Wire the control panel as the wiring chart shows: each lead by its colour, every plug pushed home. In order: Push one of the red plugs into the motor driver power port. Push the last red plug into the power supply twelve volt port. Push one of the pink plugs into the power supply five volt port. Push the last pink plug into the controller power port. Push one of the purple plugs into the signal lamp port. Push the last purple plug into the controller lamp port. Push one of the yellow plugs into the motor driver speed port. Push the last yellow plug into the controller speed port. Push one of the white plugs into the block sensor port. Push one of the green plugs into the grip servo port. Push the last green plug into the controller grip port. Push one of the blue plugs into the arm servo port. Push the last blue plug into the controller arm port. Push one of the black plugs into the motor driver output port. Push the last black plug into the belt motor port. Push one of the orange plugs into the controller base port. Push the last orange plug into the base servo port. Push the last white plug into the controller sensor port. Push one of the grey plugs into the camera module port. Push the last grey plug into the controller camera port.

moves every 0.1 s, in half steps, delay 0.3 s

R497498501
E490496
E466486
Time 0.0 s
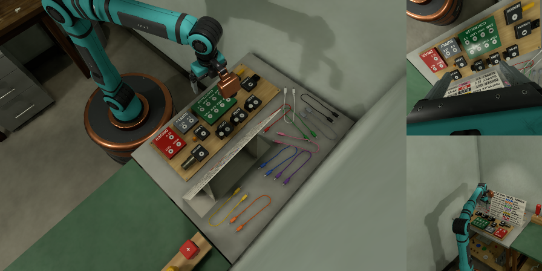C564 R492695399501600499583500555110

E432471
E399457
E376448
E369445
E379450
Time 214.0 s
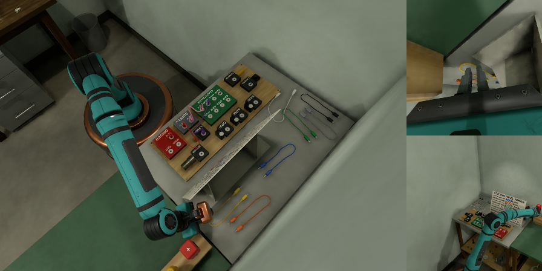C564 R486751286556580521471495596012

R513498504496498505500
R511500504
R511500504499498504500
R511500504499498504500
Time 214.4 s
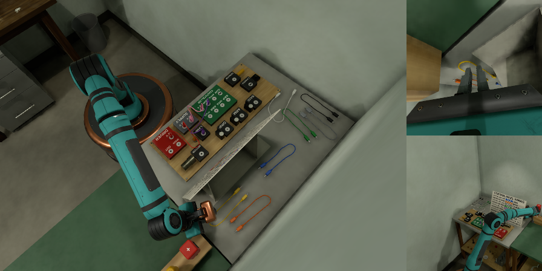C564 R488751287554581522469495595012

R511498504497496503500
R513498504497494503500
R511500504497494503500
R511502504499494504500
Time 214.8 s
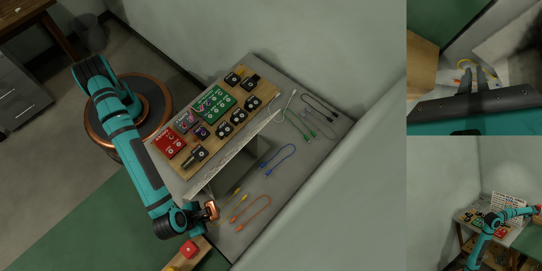C564 R491751287551583521468495595012

R511502504499494504500
R509500504497494501500
hold
hold
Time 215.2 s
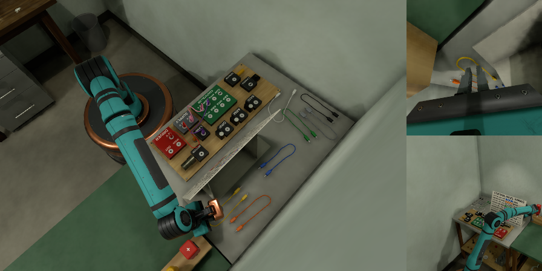C564 R493752288549584522465496594012

hold
hold
hold
R498498499
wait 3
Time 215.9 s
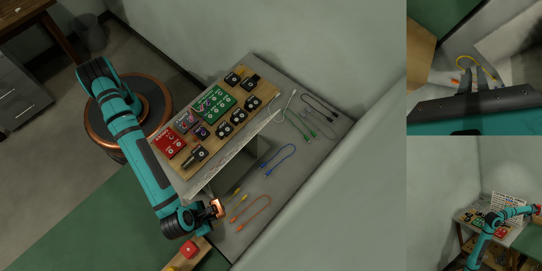C564 R494752288548585522462497593012

hold
R499500504502498501500
R500504506501498503500
R499508508501496503500
R499508508
R499506508501496503500
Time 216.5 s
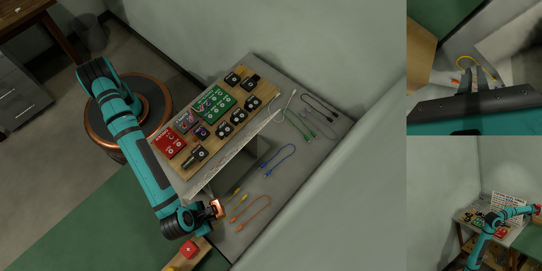C564 R494752288548585522462497593012

R499506506
R499506506
R498506504
R499504502
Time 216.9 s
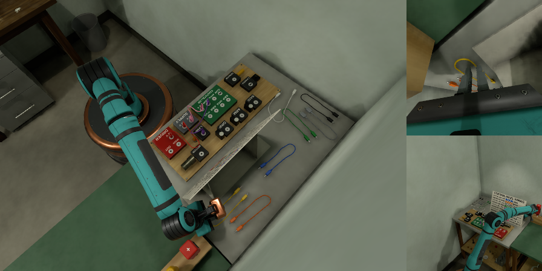C564 R494754289546585524460495592012

R500502500
hold
R499500502
hold
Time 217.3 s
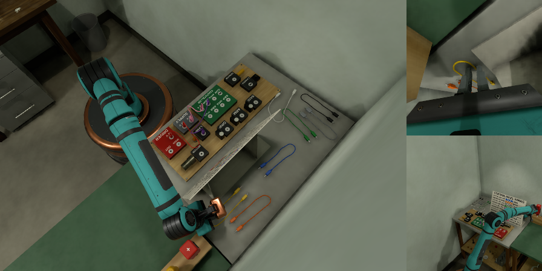C564 R494756289545586525460495591012

hold
hold
hold
hold
R499500502500500500488
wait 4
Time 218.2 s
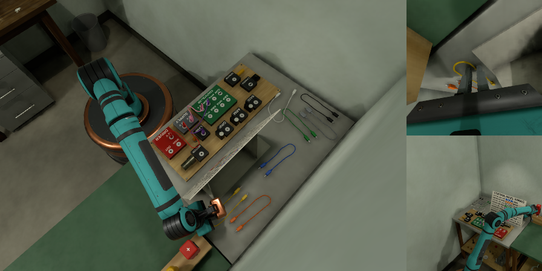C564 R494756289546586525460495591005

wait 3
R499498502
R499494502
R499492502
R499490502
R499488502
R498486499500502500500
R500484496499504497500
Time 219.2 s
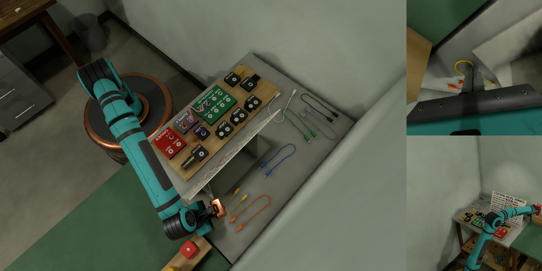C564 R494756289546586525460495591001

R498484495499504497500
R496486494499506497500
R493488497501506498500
R490490498501508498500
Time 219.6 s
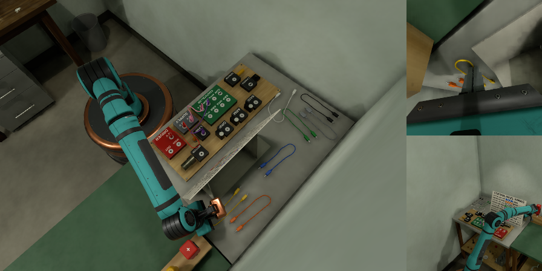C564 R494754289546586524460495592001

R487492499501506496500
R487492499501506496500
R487494500503506497500
R487494500
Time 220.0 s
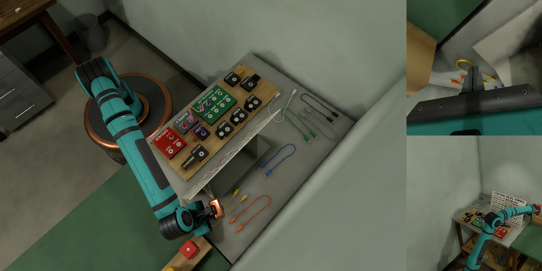C564 R493752288548585523464496593001

R487496500501504496500
R487496500501502496500
R487496500501502496500
hold
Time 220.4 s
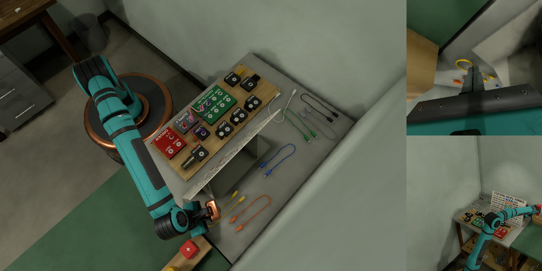C564 R490751287551583522468495594001

hold
hold
hold
hold
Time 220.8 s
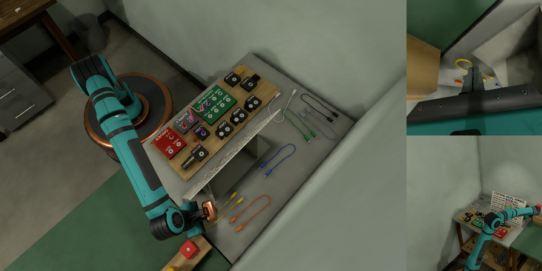C564 R488751287553582522469495595001

hold
R496498501501502498500
R491496501501502496500
R487496500501502496500
R487496500501502496500
R487498500503502497500
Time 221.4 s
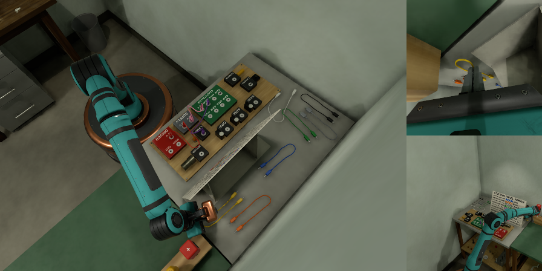C564 R488751287553582522469495595001

R487498500503502497500
R485498500501502496500
R486498498501502496500
R486498498501504496500
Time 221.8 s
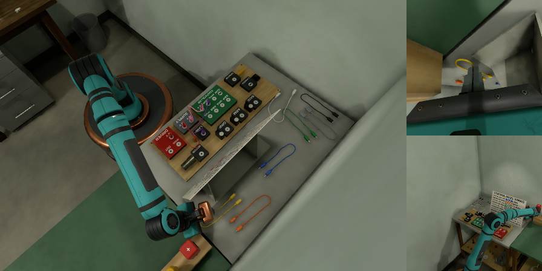C564 R486751287555580522470494595001

R488498498
R487498500501504498500
R487496500
R485498500502502499500
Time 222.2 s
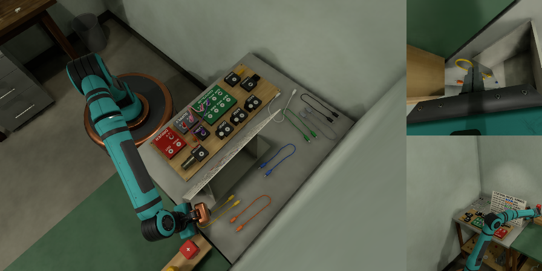C564 R484751286557579522471494596001

R485498500502502499500
R485498500502504499500
R487496501
R487496501502504499500
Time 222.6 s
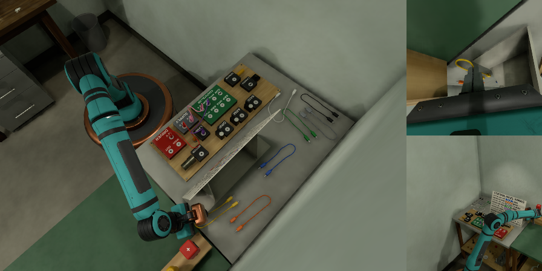C564 R481751286558578522473493596001

R487496501
R486496498
R486496499502502500500
R485496500
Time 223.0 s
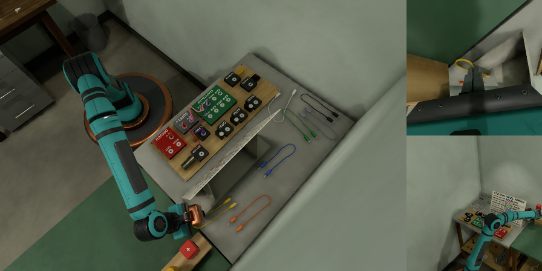C564 R479751286560577522475492596001

R487496501502502499500
R487496501502502499500
R486496499
R486496499
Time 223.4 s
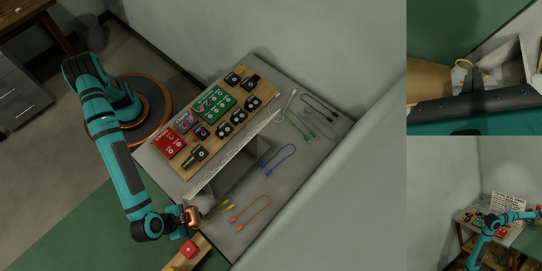C564 R476751285560577522477491597001

R486494499502500500500
R486494499
R486494499502500500500
R488494499502500500500
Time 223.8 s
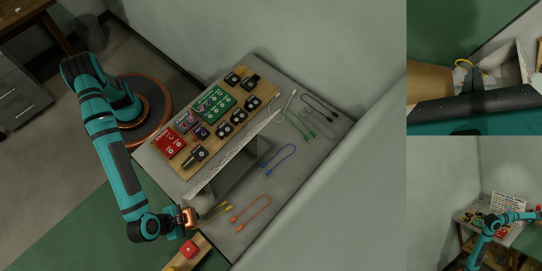C564 R474751285561576522477490597001

R487494501
R490496500
hold
hold
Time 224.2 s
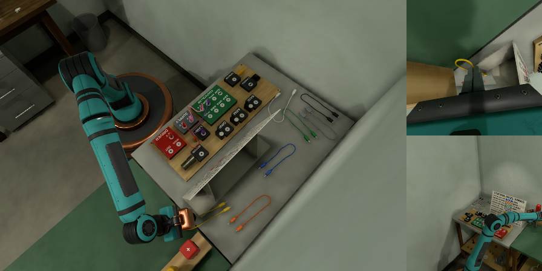C564 R472750284561576523477488597001

hold
hold
hold
R498496501
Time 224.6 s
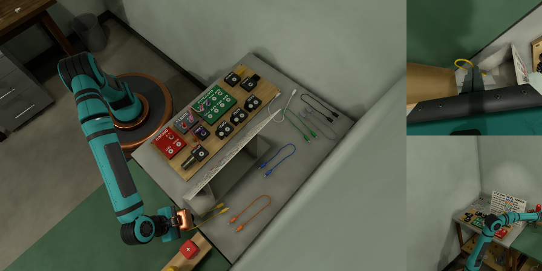C564 R470750284561576524477488597001

R492494498
R487494495498502500500
R480492489496504501500
R475492486494504501500
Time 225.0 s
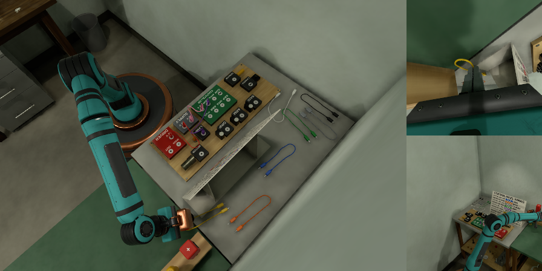C564 R470750284560576524477488597001

R471490483494504501500
R468490479494506501500
R466488477494506501500
R464488475492508500500
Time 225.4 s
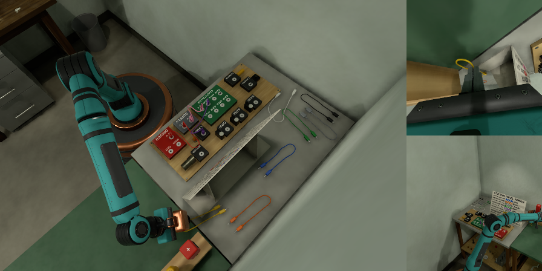C564 R466749282561577521479490597001

R460488472492510500500
R458488472492512501500
R458490471492514501500
R455492476494518501500
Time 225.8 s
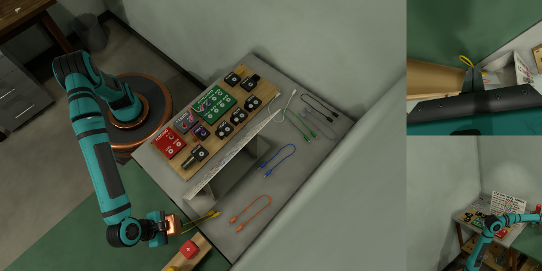C564 R460747277561577515483494598001

R452494480494522501500
R449494487496526502500
R448496495498530502500
R448496501500534500500
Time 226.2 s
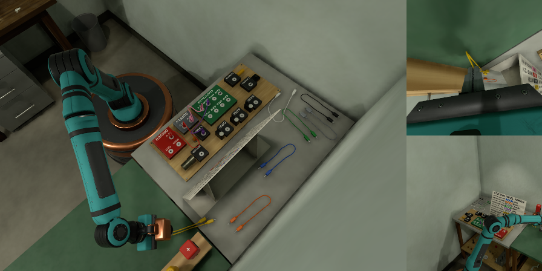C564 R452746272562578506493498600001

R450500510500534500500
R452500521498534500500
R452504529498534502500
R454502536498536500500
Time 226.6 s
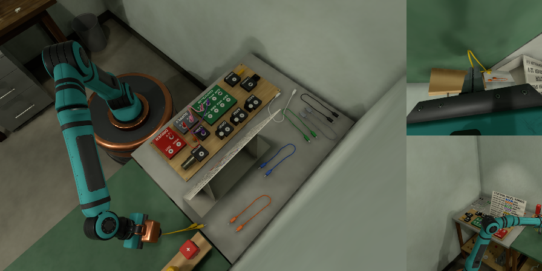C564 R444746270562578495509499600001

R457502540500534500500
R458504545500532500500
R458504546501530502500
R456504548499526503500
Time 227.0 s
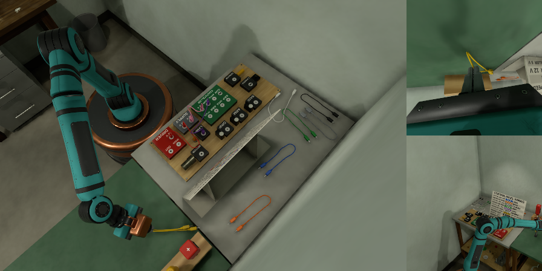C564 R434747275559578480534499594001

R454504550499524503500
R452504554500520500500
R452502557500516500500
R451502556500514500500
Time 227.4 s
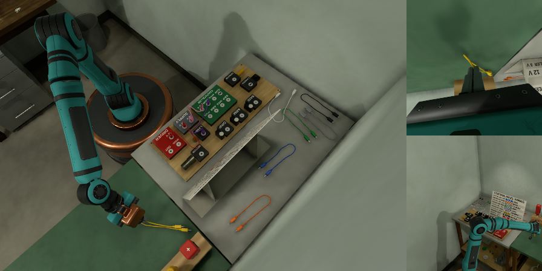C564 R426748284554578469550499587001

R452502557498514501500
R452502556500516500500
R452502559501514502500
R451504557501514502500
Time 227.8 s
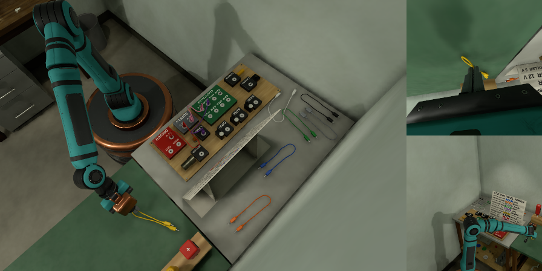C564 R418749292551578464558499581001

R452506555501514502500
R457506551500512500500
R459508548500510500500
R463510540
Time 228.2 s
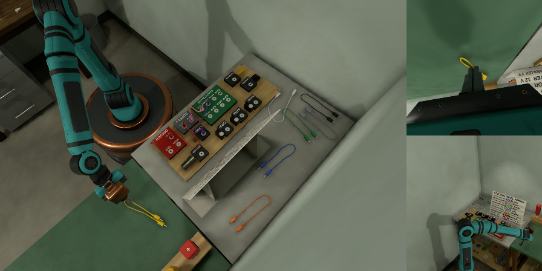C564 R408750304547578459566499575001

R467512535
R474512528
R479510524
R484506518
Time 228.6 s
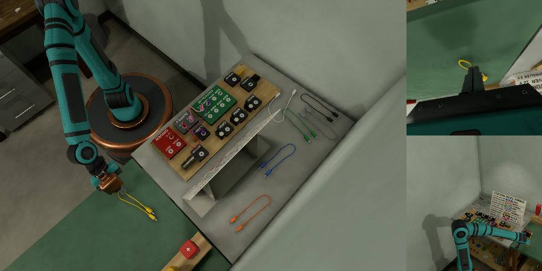C564 R401752312545578457570499571001

R489504514
R494502508
hold
hold
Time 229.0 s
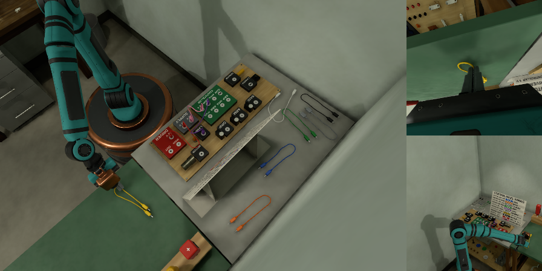C564 R397754316545578457570499571001

R500498500499502501514
R501500501500500500511
R504500499
R510500496499496499500
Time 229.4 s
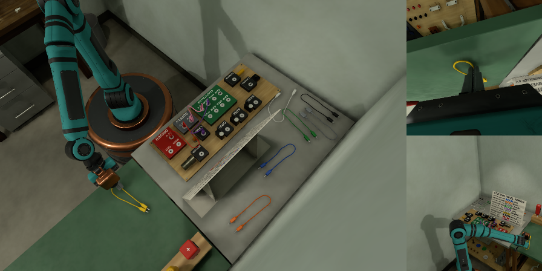C564 R397755316545578457570499571001

R517500489497494500500
R524500485496490499500
R529500481497490497500
R530500480496488496505
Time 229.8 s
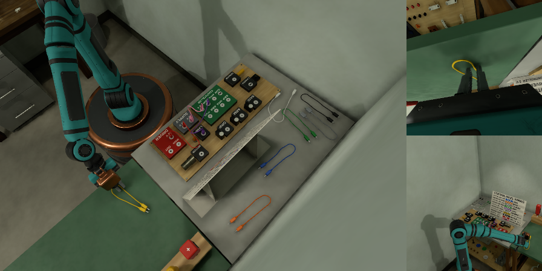C564 R398755315545578457570499572012

R529500479497488497500
R530498479497488497500
R530496480497488497500
R530496483497488497503
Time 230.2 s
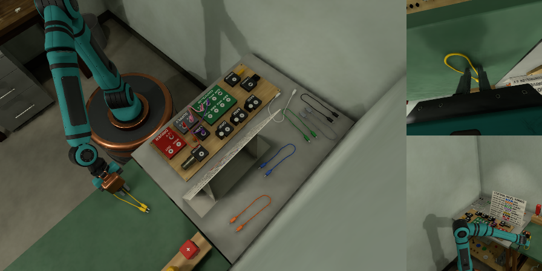C564 R403756312549577459565500576017

R529494482498488497500
R529496481498490497504
R529498482498490497500
R528498484498492497507
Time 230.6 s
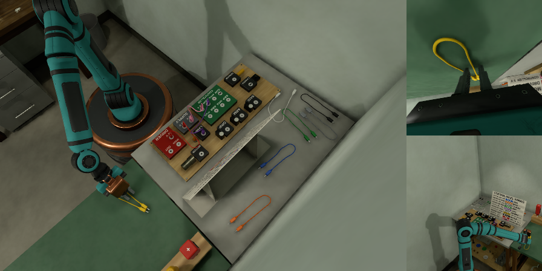C564 R408755308553575461559500581020

R525496483499494498500
R524498485500496500507
R523498483
R521496484
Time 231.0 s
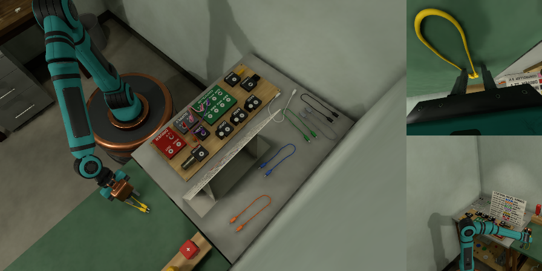C564 R414755304557574464554500584031

R518496487
R512498493
hold
R503498501499500498505
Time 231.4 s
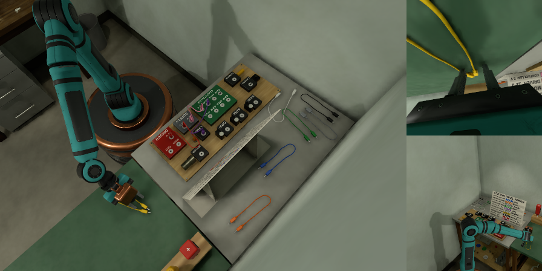C564 R418755301557574465553500585038

hold
R501498502500500500497
hold
hold
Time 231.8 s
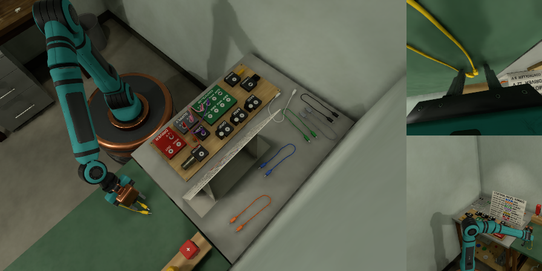C564 R419755300557574465553500585043

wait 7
R499496503500500500478
hold
hold
hold
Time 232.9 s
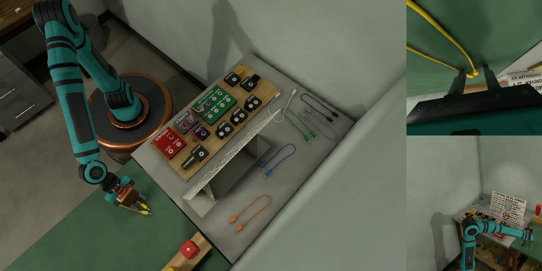C564 R419756300557574465553500585040

R503498501
R504498500497502499500
R510498496
R514498496499504498500
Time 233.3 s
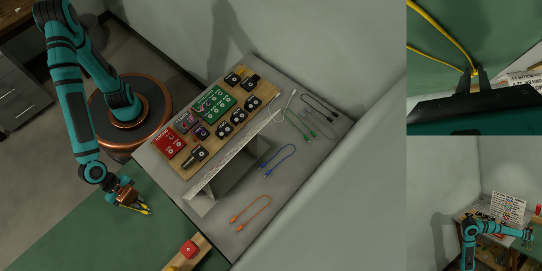C564 R419755300557574465553500585018

R516498492
R516498492500502500500
R513496494
R509496496
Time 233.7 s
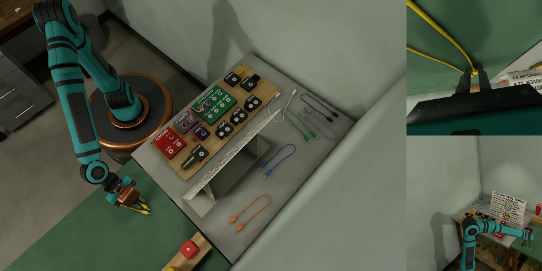C564 R421756299557573463554500584018

hold
R502498499
hold
R501498502500500500482
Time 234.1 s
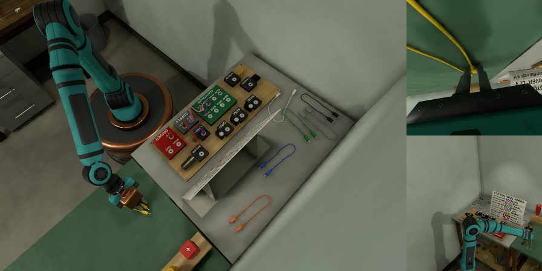C564 R423755298557574463555500584018

hold
hold
hold
hold
hold
